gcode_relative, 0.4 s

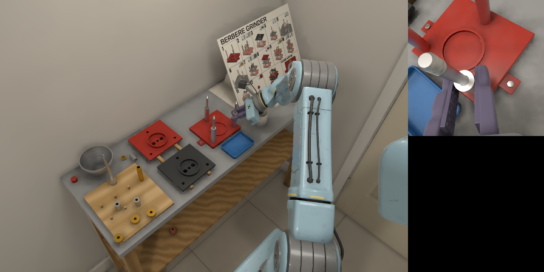R 565 -345 875, 58 57 -58, 70 -71 0, 17. Base. Camera 19 331 1705, 49 -46 -74, -69 -73 0

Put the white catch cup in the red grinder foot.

G91 G1 X0.3 Y0.5 Z-1.4 A0.0 B0.0 C0.0 S31.1
